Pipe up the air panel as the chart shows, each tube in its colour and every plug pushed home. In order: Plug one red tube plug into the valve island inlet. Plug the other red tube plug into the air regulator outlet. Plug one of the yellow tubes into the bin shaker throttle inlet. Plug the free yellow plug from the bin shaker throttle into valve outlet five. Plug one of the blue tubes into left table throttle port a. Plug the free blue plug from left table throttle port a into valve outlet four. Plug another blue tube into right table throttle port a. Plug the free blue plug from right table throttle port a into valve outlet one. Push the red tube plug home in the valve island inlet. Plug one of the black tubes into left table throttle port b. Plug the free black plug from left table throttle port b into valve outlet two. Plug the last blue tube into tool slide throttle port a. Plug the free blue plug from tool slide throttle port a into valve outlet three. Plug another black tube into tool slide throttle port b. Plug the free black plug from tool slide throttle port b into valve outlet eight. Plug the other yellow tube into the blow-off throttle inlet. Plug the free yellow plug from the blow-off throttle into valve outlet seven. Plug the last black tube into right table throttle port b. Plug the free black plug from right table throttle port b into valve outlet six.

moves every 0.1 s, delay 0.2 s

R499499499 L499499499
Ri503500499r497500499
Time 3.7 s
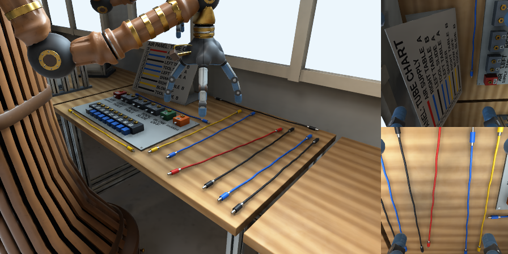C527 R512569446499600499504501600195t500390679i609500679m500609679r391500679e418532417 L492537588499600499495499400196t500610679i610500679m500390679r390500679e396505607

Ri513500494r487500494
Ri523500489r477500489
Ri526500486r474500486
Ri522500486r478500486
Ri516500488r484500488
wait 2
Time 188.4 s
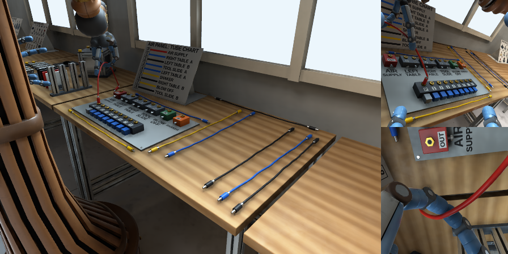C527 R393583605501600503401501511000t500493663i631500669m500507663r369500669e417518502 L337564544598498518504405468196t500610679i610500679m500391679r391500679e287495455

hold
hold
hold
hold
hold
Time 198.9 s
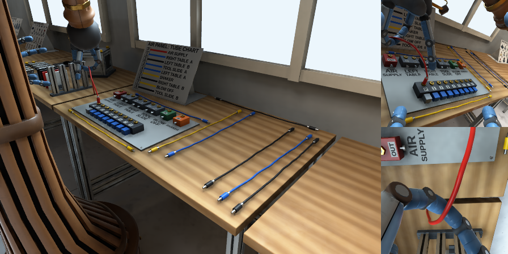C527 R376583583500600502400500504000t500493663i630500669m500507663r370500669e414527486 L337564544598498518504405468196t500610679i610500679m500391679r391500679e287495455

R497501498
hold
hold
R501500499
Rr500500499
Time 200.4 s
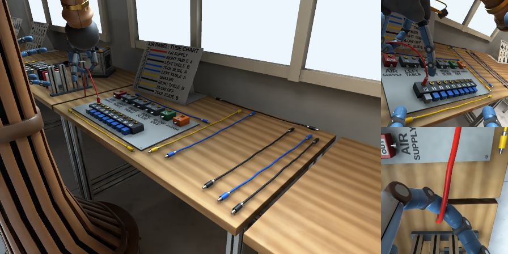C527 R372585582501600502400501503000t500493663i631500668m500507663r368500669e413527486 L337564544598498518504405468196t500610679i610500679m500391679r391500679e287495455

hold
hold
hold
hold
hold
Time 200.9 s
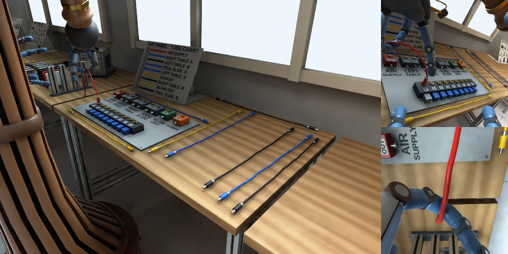C527 R372585582501600502400501503000t500493663i631500668m500507663r368500669e413527486 L337564544598498518504405468196t500610679i610500679m500391679r391500679e287495455

hold
hold
hold
R500497500500499500500
R499494501501499500500
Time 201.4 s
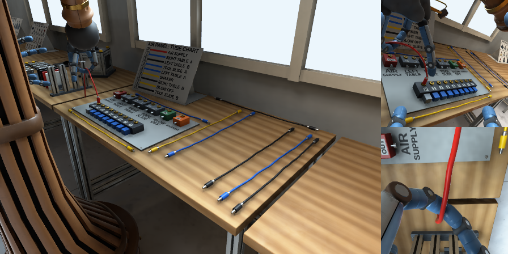C527 R372585582501600502400501503000t500493663i631500668m500507663r368500669e413527486 L337564544598498518504405468196t500610679i610500679m500391679r391500679e287495455

R498492502502499500500
R497491501502498501500
R498489502
R499489502502499500500
R499489502502499500500
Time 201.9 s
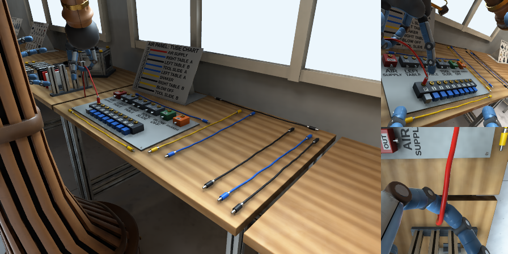C527 R371582583500600504400500501000t500493663i631500668m500507663r368500669e413527486 L337564544598498518504405468196t500610679i610500679m500391679r391500679e287495455

R499489501502498501500t500503498i499500501
R499488501502498501500i498500502m500496497r501500500
R499488501502499501500m499497498
R500488500502499501500i500500501
R501487500503499501500i501500500
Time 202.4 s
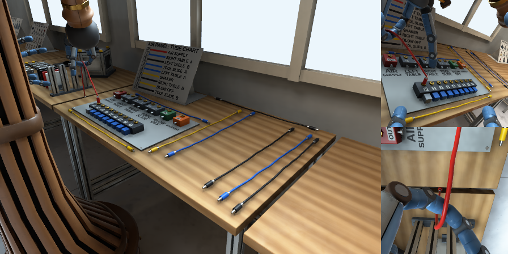C527 R370576584499600507400499498000t500492663i631500669m501507663r368500669e413527486 L337564544598498518504405468196t500610679i610500679m500391679r391500679e287495455

R501487500503499500500i501500499
R502487499503499500500i502500498
R502486499503499501500
R502486500503499501500i499500500
R503486500503499501500i497500502m500496497r502500501
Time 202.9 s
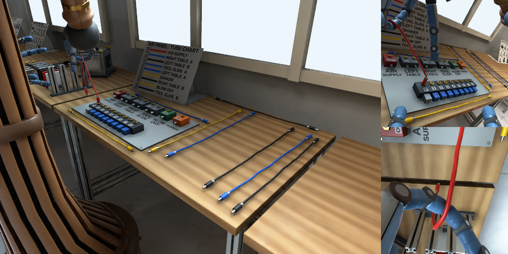C527 R370570585498599512400498496000t500492663i631500669m500507663r369500669e414528484 L337564543598498518504405468196t500610679i610500679m500391679r391500679e287495455

R503486498502499500500i495500503r504500502
R502488498502499500500t500504497i494500504m500495496r505500503
R502492499i494500504m499495496r506500504e497500498
Ri495500503r505500503
R500498500500500500500i496500502r504500503
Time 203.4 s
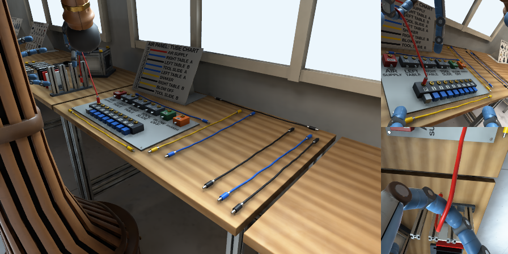C527 R371563584496598518400497494000t500492663i628500671m501507663r372500670e415528482 L337564543598498518504405468196t500610679i610500679m500391679r391500679e287495455

Rr503500502
Ri498500501
R501499499
hold
hold
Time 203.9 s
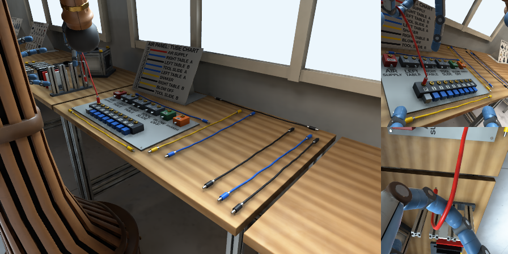C527 R372562585496598518400497494000t500493663i622500674m501507663r378500674e414528482 L337564544598498518504405468196t500610679i610500679m500391679r391500679e287495455

Rr501500500
hold
hold
hold
hold
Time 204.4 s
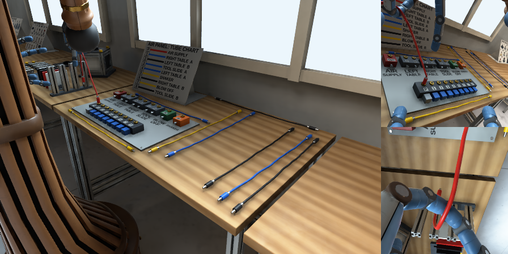C527 R372562585496598518400497494000t500493663i621500674m501507663r379500675e414528482 L337564543598498518504405468196t500610679i610500679m500391679r391500679e287495455

hold
hold
hold
hold
hold
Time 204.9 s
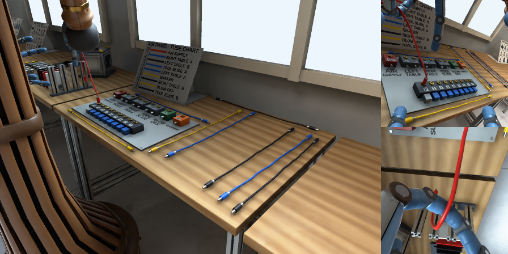C527 R372562585496598518400497494000t500493663i621500674m501507663r379500675e414528482 L337564543598498518504405468196t500610679i610500679m500391679r391500679e287495455

hold
hold
hold
hold
hold
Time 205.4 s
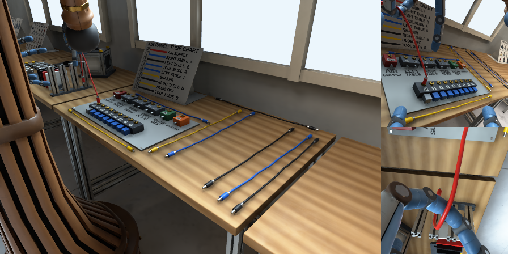C527 R372562585496598518400497494000t500493663i621500674m501507663r379500675e414528482 L337564543598498518504405468196t500610679i610500679m500391679r391500679e287495455

hold
hold
hold
hold
hold
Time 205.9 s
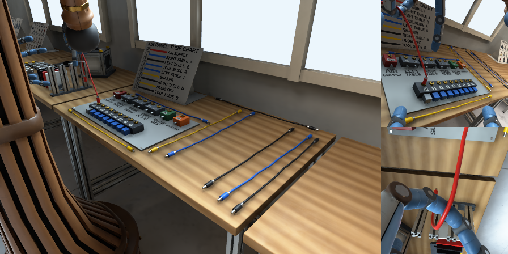C527 R372562585496598518400497494000t500493663i621500674m501507663r379500675e414528482 L337564543598498518504405468196t500610679i610500679m500391679r391500679e287495455

hold
hold
hold
hold
hold
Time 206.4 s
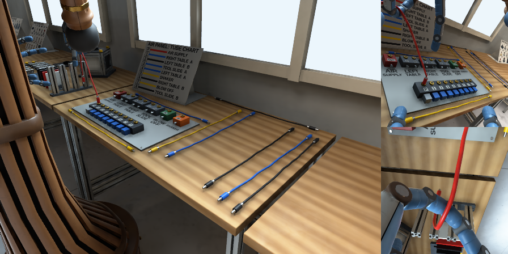C527 R372562585496598518400497494000t500493663i621500674m501507663r379500675e414528482 L337564543598498518504405468196t500610679i610500679m500391679r391500679e287495455

hold
hold
hold
hold
hold
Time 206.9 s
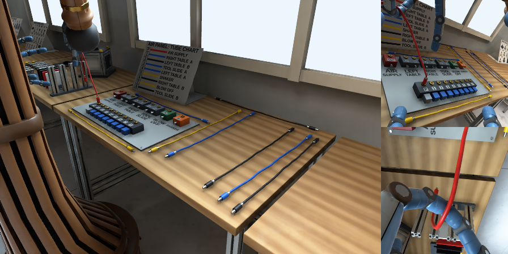C527 R372562585496598518400497494000t500493663i621500674m501507663r379500675e414528482 L337564543598498518504405468196t500610679i610500679m500391679r391500679e287495455

hold
hold
hold
hold
hold
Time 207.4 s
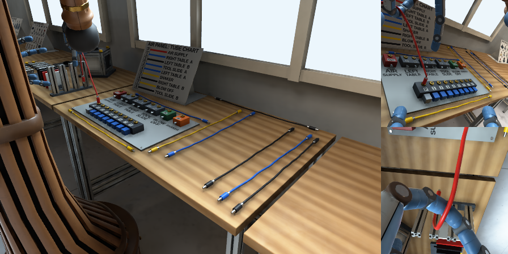C527 R372562585496598518400497494000t500493663i621500674m501507663r379500675e414528482 L337564543598498518504405468196t500610679i610500679m500391679r391500679e287495455

hold
hold
hold
hold
hold
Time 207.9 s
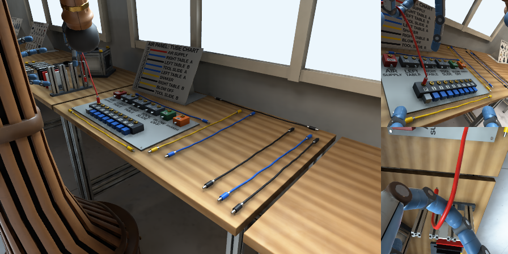C527 R372562585496598518400497494000t500493663i621500674m501507663r379500675e414528482 L337564543598498518504405468196t500610679i610500679m500391679r391500679e287495455

hold
hold
hold
hold
hold
